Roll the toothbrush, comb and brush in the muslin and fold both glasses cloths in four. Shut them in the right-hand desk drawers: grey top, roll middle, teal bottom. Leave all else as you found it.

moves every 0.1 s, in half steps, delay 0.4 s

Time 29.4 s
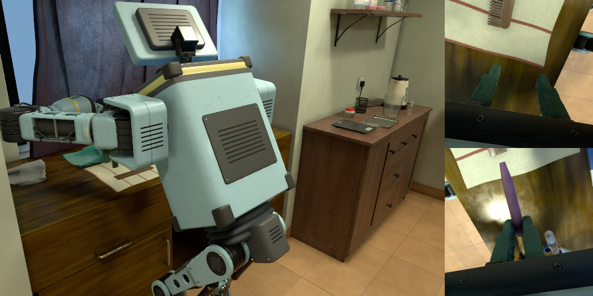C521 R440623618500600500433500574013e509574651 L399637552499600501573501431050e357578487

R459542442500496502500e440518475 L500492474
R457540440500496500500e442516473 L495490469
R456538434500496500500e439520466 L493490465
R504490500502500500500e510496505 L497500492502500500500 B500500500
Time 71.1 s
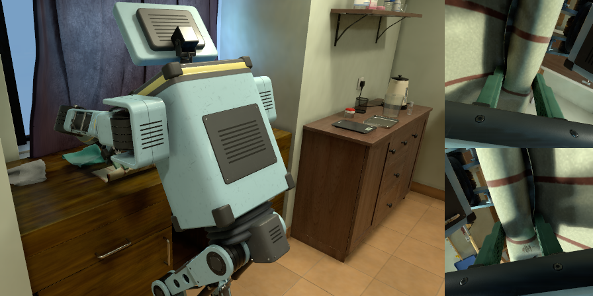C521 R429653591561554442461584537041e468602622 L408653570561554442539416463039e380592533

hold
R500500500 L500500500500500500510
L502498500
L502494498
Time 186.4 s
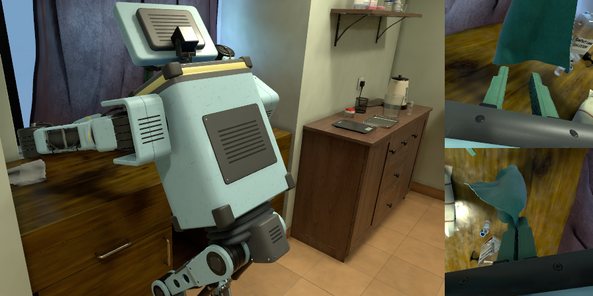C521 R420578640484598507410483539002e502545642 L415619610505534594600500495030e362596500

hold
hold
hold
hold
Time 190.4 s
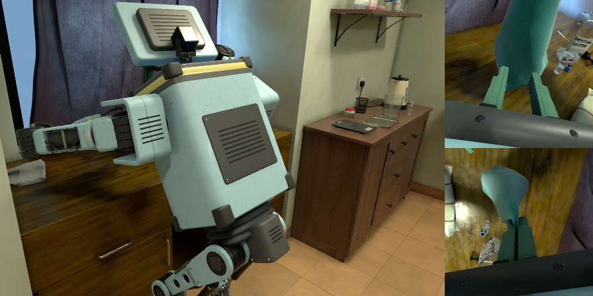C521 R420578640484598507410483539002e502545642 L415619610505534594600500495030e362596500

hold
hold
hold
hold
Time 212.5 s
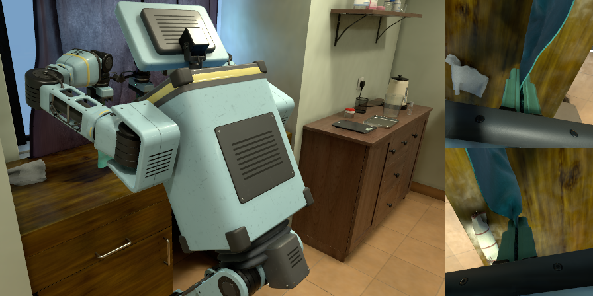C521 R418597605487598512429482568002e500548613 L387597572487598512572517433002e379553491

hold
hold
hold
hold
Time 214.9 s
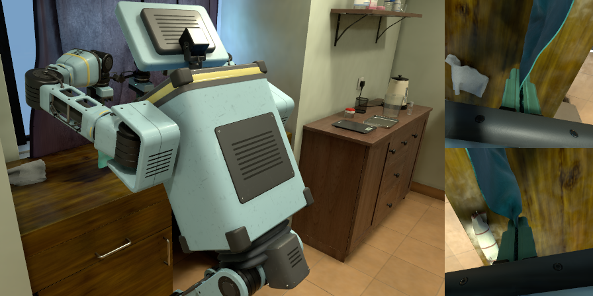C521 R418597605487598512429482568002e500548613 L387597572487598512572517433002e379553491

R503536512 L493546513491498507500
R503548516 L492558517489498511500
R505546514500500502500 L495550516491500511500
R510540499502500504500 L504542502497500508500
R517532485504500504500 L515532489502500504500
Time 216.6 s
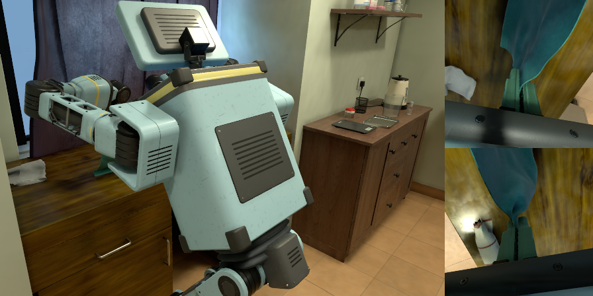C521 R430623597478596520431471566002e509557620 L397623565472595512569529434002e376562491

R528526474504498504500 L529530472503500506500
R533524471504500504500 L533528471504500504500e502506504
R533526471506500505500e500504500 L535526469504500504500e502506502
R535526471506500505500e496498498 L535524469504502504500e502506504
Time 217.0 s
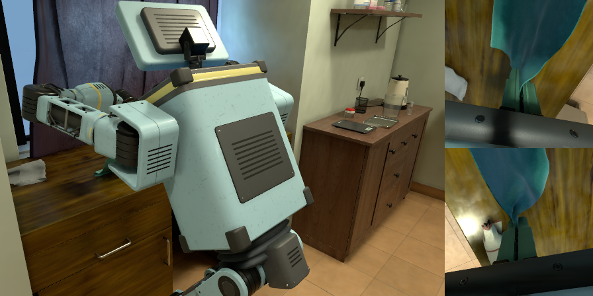C521 R435629592475594523432466565002e511559622 L402630560468594516568534436002e375564489

R533524469504500504500e498508502 L533526467504500504500
R533524467504500504500 L533526467504500504500
R533520469504500502500 L533520467504500504500
R531508469504500502500 L531508471
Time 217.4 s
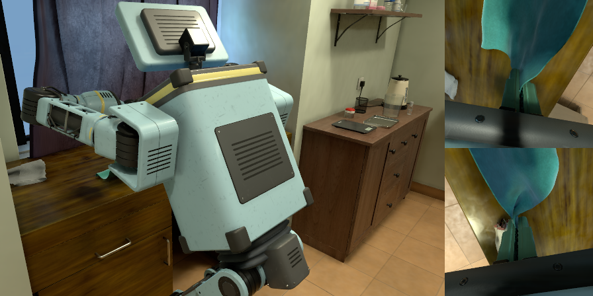C521 R441634587472592526433462563002e511560622 L408635554465592518567538436002e376566490

R531506471502500502500 L529506470502500502500
R529504472502500502500 L527504472502500502500e509498513
R531506473502500502500 L529506472502500502500
R529506472502500502500 L526506474502500502500
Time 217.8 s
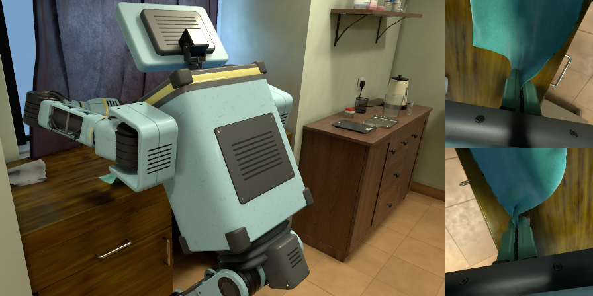C521 R448638580469591528434458562002e510563622 L415639547463590521566542437002e376569492

R518504481 L518504483
hold
hold
hold
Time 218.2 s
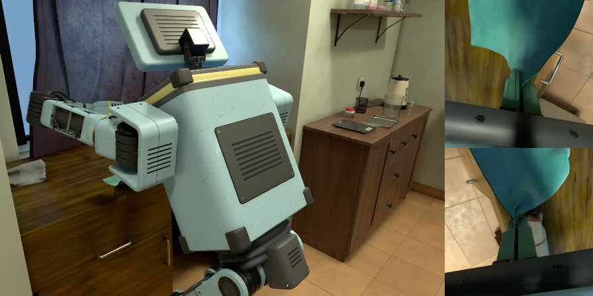C521 R456639573467590529435456562002e507565621 L422641540461590522565544438002e377569495

hold
R502482500495500493500 L502480498493500493500
R502462500487500485500 L504460496487500487500
R500450498483500482500e526460500 L506450497483500482500
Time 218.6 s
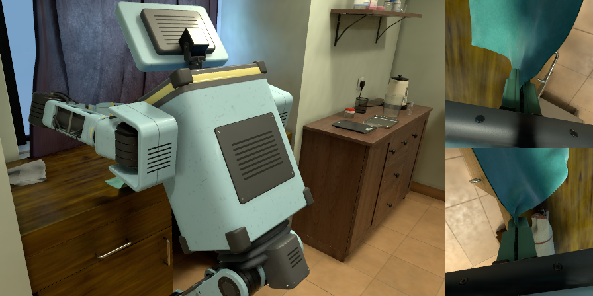C521 R456640572468590529435456562002e507565621 L423641540461589522565544438002e378569495

R500450496483500482500e524460500 L508452495483500482500
R502452498483500482500 L508452495483500482500
R502452498482500480500 L509452493482500480500
R502448496481500482500 L509446493482500480500
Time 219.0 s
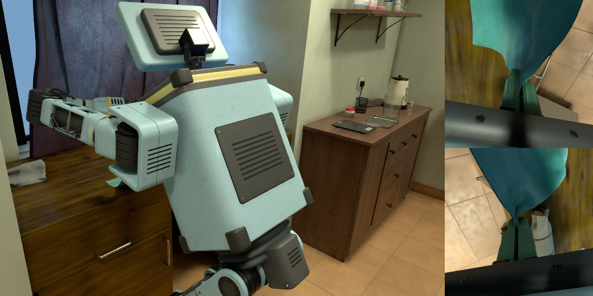C521 R457633572475594522432467565002e511560622 L424634539469594515569533435002e376565492

R505446494483500482500 L508444495483500482500
R509444493483500482500 L507444495483500484500
R509442491483500482500 L505444492483500482500e503478492
R509442491483500482500 L507442493483500482500e503480494
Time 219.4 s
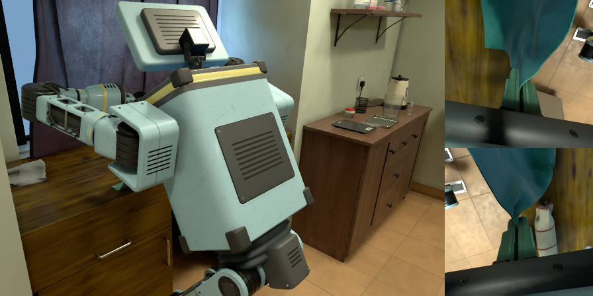C521 R457621571490599508428487568002e515554622 L426621537484599501572513432002e375561488

R507448493485500483500 L509446493485500485500e504482498
R504468496491500489500 L506468497491500491500
L502490498
R500500500 L500500500
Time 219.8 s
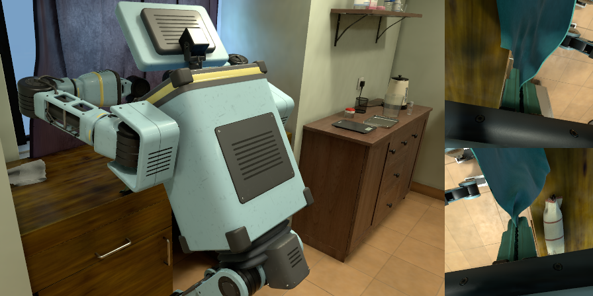C521 R459610569501600498427502569002e517550621 L427610536494599491572498431002e376557487

hold
hold
L500500500498500498500
hold
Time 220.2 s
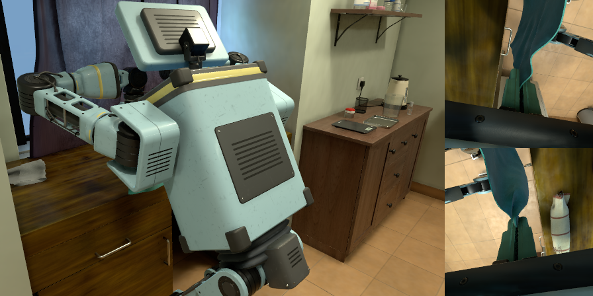C521 R460605569505600494427508568002e517549620 L428606536498599487572492431002e376555487

R500502502
hold
hold
hold
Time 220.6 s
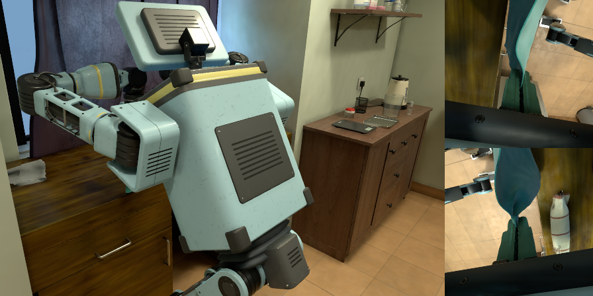C521 R460606569505600494428508568002e516549620 L428606536499599486572491431002e376556487

hold
hold
hold
hold
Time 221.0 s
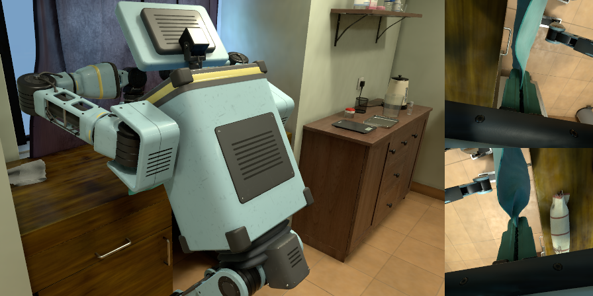C521 R460606569505600494428508568002e517549620 L428606536499599486572491431002e376556487

hold
hold
hold
hold
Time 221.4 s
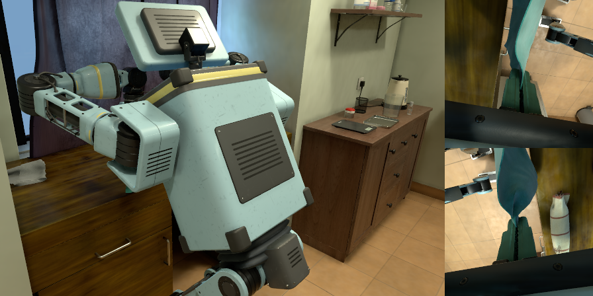C521 R460606569505600494428508568002e517549620 L428606536499599486572491431002e376556487

hold
hold
hold
hold
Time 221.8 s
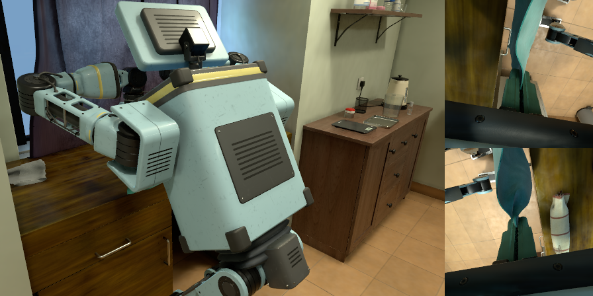C521 R460606569505600494428508568002e517549620 L428606536499599486572491431002e376556487

hold
hold
hold
hold
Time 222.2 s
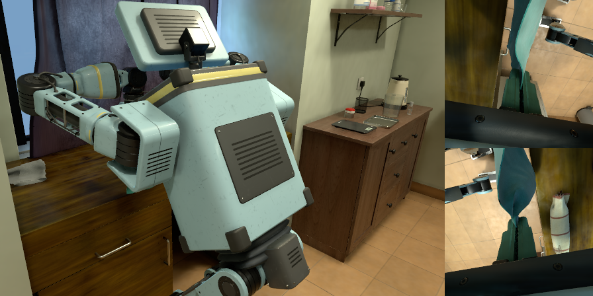C521 R460606569505600494428508568002e517549620 L428606536499599486572491431002e376556487

hold
hold
hold
hold
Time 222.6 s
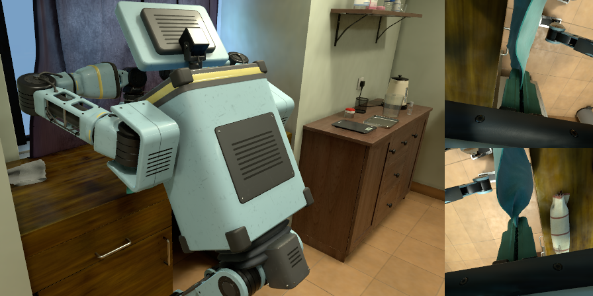C521 R460606569505600494428508568002e517549620 L428606536499599486572491431002e376556487

hold
hold
hold
hold
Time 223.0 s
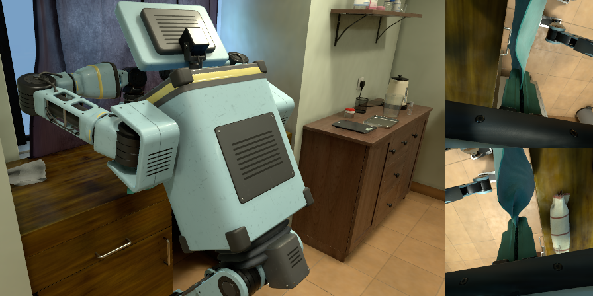C521 R460606569505600494428508568002e517549620 L428606536499599486572491431002e376556487

hold
hold
hold
hold
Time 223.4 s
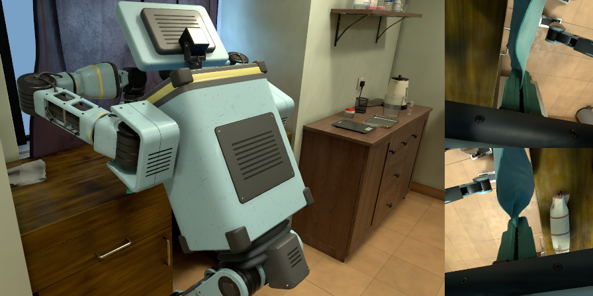C521 R460606569505600494428508568002e517549620 L428606536499599486572491431002e376556487

hold
hold
hold
hold
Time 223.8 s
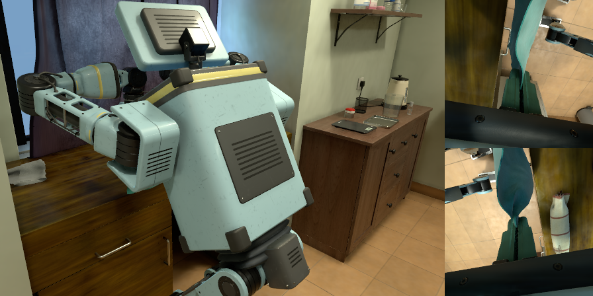C521 R460606569505600494428508568002e517549620 L428606536499599486572491431002e376556487

R502512500496500496500 L502512496496500498500
R504524500493500491500 L505524494495500493500
R506530501491500491500e498516504 L507530493493500491500
R504528498493500493500 L505530492491500491500
R502532498495500493500 L503534494493500493500
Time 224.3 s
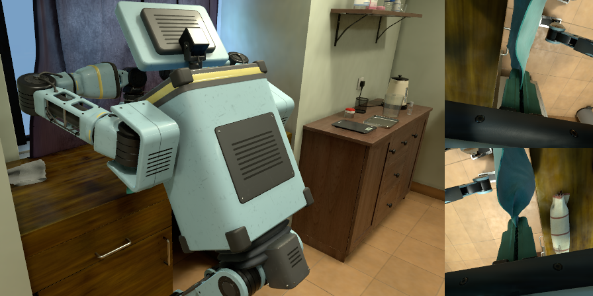C521 R460607569506600493428509568002e516550621 L428607535500599485572490432002e376556487

R498536502494500495500 L500538500496500496500
R495540506496500496500 L498542504496500496500
R493538507496500496500 L495542506
R485532515 L485536513498500498500e498514500
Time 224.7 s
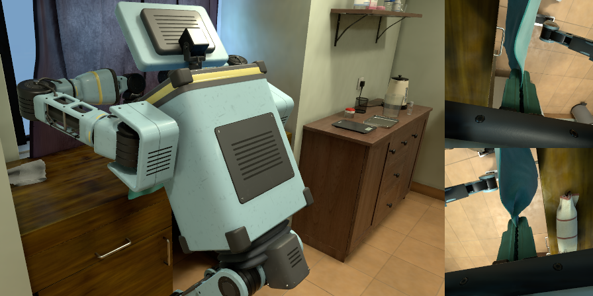C521 R461613569512599488428517568002e515554622 L429614534505598480571482432002e375562488

R476526522498500498500 L476528520498500498500e498512500
R472524526 L472524526498498496500e500512502
R472526526498500498500 L473524528e503520510
R472520526498500500500 L471520530498500498500e505516512
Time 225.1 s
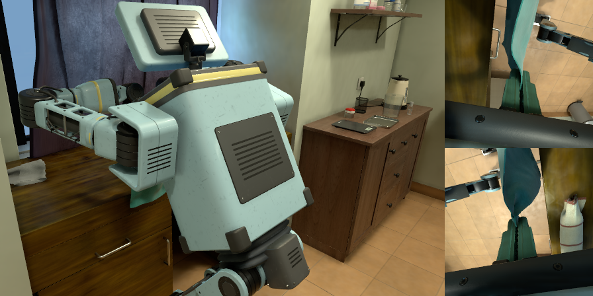C521 R459620570515598485429521567002e513559622 L428622535507597478571479433002e374567488

R474522526496500498500 L471524528
R469518527 L467520527498500498500
R467520529498500498500 L467520527498500498500
R467518531498500498500 L467516531498500498500
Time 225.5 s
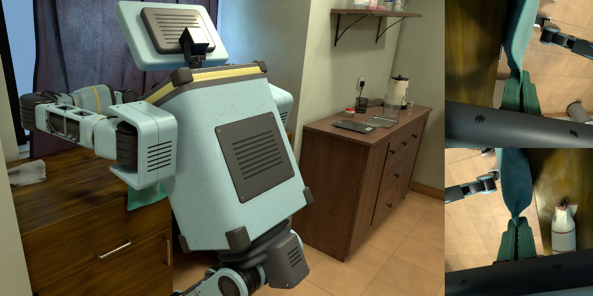C521 R453626576516597484429523567002e510563622 L423627541510597477571477433002e375570490

R469518533498500498500e477506492 L467516531498500498500
R467518533498500498500 L467518531498500498500
R465516533 L467518533
R465518535 L465516535498500500500e514502523
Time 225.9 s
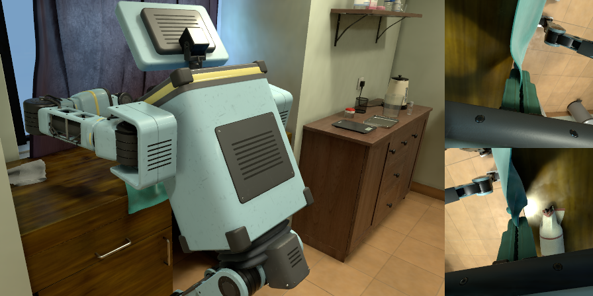C521 R446630583518597482430526566002e507566621 L415631547511596475570474434002e376574492

R465518537 L461514535
R463516537 L461514535
R461516537 L459516533
R459516536 L459516533
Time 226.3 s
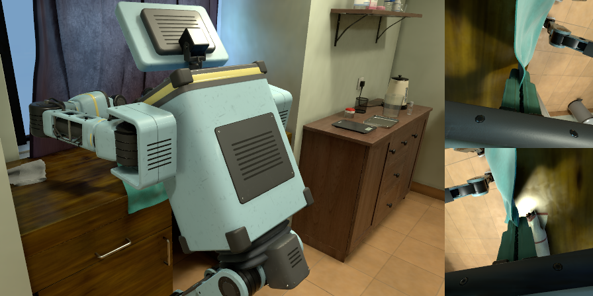C521 R439634590519596481430527566002e502569619 L407635555513596473570472434002e378576496

R461516535 L461514535
R467512531 L467512531502500502500
R472506526 L474508526
R474504522502500502500e481500486 L478504524504500502500
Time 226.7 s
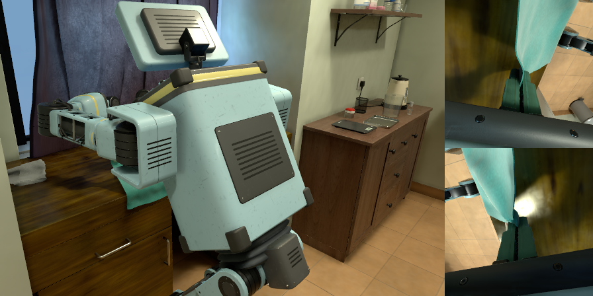C521 R431637597519596481430527566002e495572616 L400638561513595473570472434002e381578501

R476506520504500502500e481500486 L478504524
R476504522504500502500e483504486 L478504524502500502500
R478504520e481500484 L480504522502500502500
R487504513502500502500e489500491 L487504513502500502500
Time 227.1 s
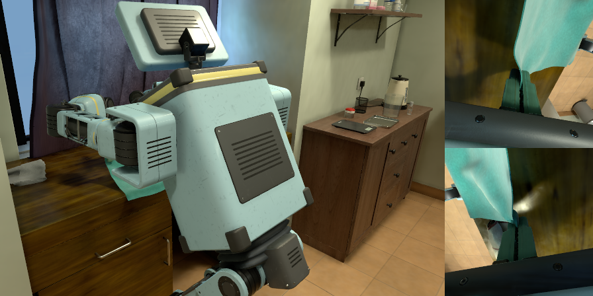C521 R424639603519596481430527566002e489574613 L393640567512596474570473434002e385579506

hold
hold
hold
hold
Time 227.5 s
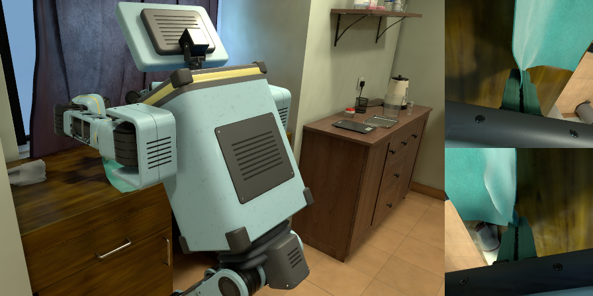C521 R419640608517597483429524567002e486574610 L388641572511596476571476434002e388580509

R486500501 L486500503500500502500
R474502502502500502500 L472502504499502506500
R468502501504500502500 L463504505499502508500
R470502503504500504500 L465504505
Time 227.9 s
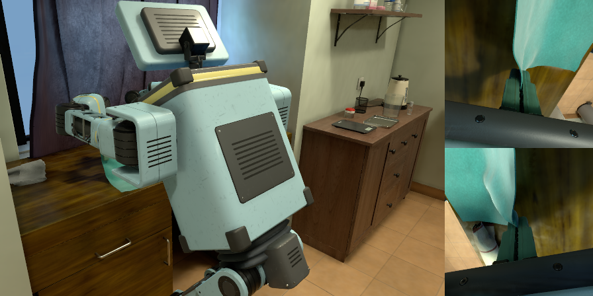C521 R419640608517597484429523567002e486574610 L388641572510597476571476433002e388580509

R480502502 L480502504500500504500
hold
hold
hold
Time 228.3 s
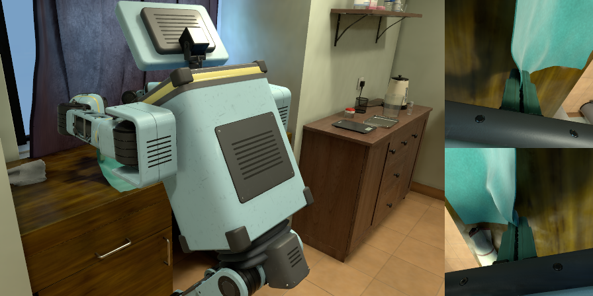C521 R413641608515598485429521567002e480576606 L382642573506597476571478433002e390580511

hold
hold
hold
R513492493507500507500 L511496491505500508500
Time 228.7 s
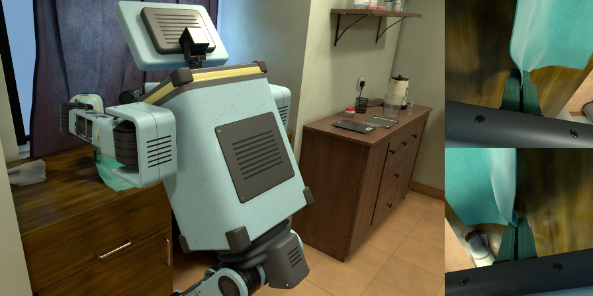C521 R412641608514598485429520567002e480576605 L381642573505597475571479433002e390580512

R525486484515500513500 L522492480513500517500e452476448
R534482479517500518500 L527486472516500520500e451468443
R534482477516500520500 L527488472514500519500
R534480481516500520500e555462531 L524488476514500519500
R534484481515500517500 L524490476515500517500
R532492479513500515500 L522496478513500515500
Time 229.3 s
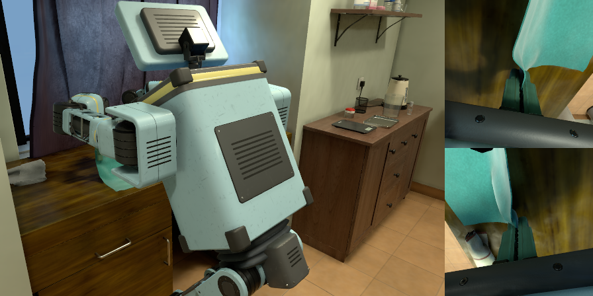C521 R416639606508599493428511568002e489571613 L384641571497598481572490432002e383576503

R530502479511500513500 L520504480511500513500
R526508480511500511500 L518508481511500513500
R526508482511500511500 L518508481511500511500
R526506480511500511500 L520506482511500511500
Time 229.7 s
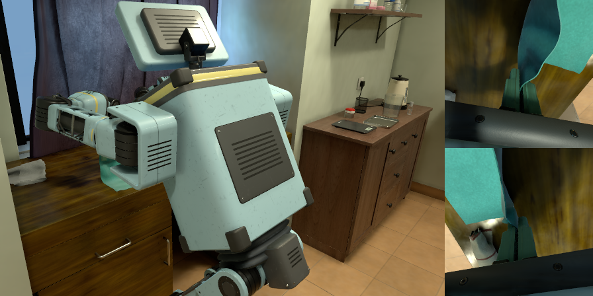C521 R423635602494600505428492568002e500565618 L389638565483598492573507432002e378571496

R526506480511500511500 L520504482511500511500
R526508478511500511500 L520504482511500513500
R526508480511500511500e512494503 L518506481511500513500
R524514482511500511500e508498503 L518512483511500511500
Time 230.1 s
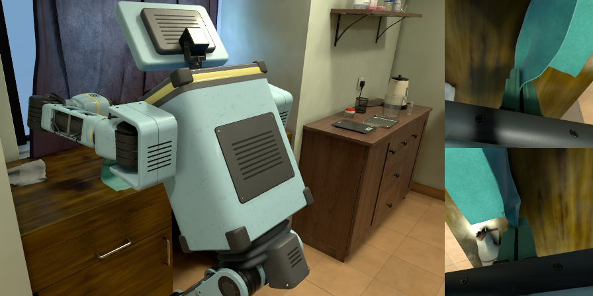C521 R430637597484598514429479567002e506564621 L394640561473596501571521433002e376571492

R519518486509500511500e506504503 L515516485509500511500
R519522488509500511500 L515518485509500511500
R519520488509500511500 L515518487509500511500e502502504
R519520486509500511500 L515516487509500509500
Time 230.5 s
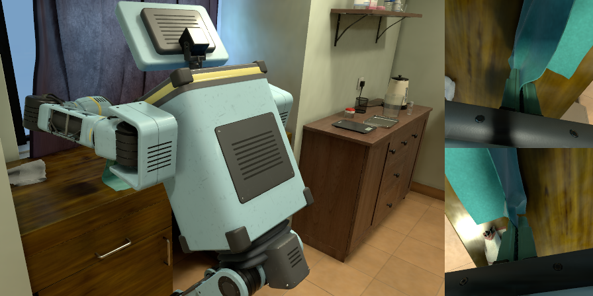C521 R434638593477595521431469565002e509563622 L397641557465593509569532435002e375571490

R517522485511500509500 L513516487509500509500
R517522485511500509500 L513516485509500511500
R515520485509500509500 L513514485509500511500
R511512493505500507500 L509508493
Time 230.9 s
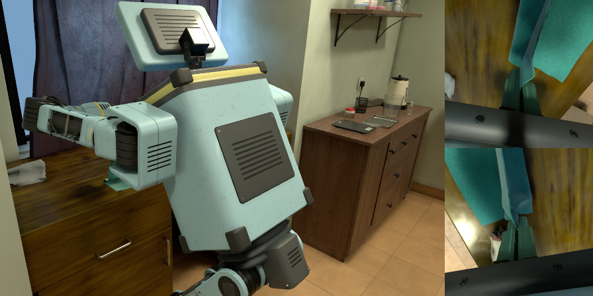C521 R438643590469591527434459563002e510566622 L401645554458590515566541437002e375572491

L502504498502500502500
hold
R500500500 L500500500
hold
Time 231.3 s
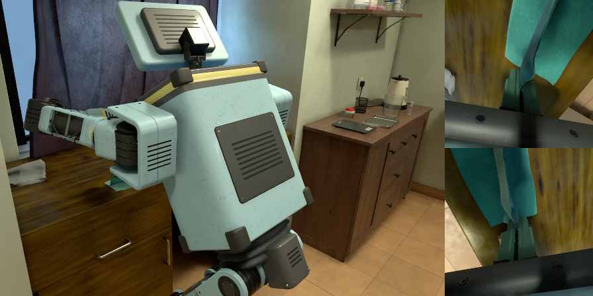C521 R442647587463587534437450560002e509569622 L404648552452585521563550440002e376574492

hold
hold
hold
hold
R489490511496500496500 L489490509496500496500
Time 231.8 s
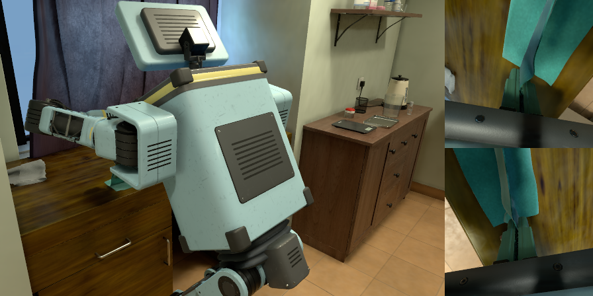C521 R442647587463587534437450560002e509569622 L404648552452585521563550440002e376574492

R476482522491500489500 L478480518491500489500
R472476526487500487500 L474476522487500487500
R472474526487500487500 L476478520487500487500
R472474526487500489500 L478478522489500487500
R470474525489500489500 L480478522489500487500
R470474525489500487500e487482493 L478480522489500489500e502496504
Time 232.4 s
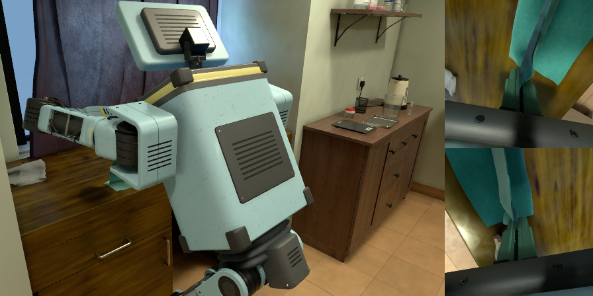C521 R438644592470591528434459563002e509566622 L399644555459590515566541437002e375572491

R472476526487500487500e485484491 L478482522487500489500e505492508
R474490524487500487500 L478494522487500487500e509494515
R474506522487500489500 L478506522489500487500
R476518522489500487500 L478516520489500487500
